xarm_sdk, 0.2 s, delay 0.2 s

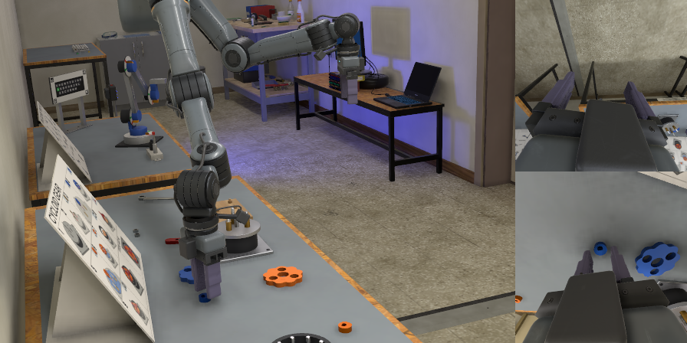R 105 -766 875, 0 0 -100, -54 84 0, 36. L 539 -4 1089, 0 0 -100, 0 -100 0, 94. Base. Camera 168 -2047 1488, 4 96 -28, 100 -6 -7
right.set_servo_cartesian([105.2, -765.5, 874.9, -180.0, 0.2, -147.1])
right.set_gripper_position(322)
left.set_servo_cartesian([539.1, -4.3, 1088.9, 180.0, 0.0, 0.0])
left.set_gripper_position(850)
base.move(0.0, 0.0, 0.0)

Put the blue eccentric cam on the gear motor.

right.set_servo_cartesian([105.0, -766.1, 864.3, -179.9, 0.1, -147.0])
right.set_gripper_position(0)
left.set_servo_cartesian([539.0, -4.4, 1088.8, 180.0, 0.0, 0.0])
base.move(0.1, 0.1, 0.0)
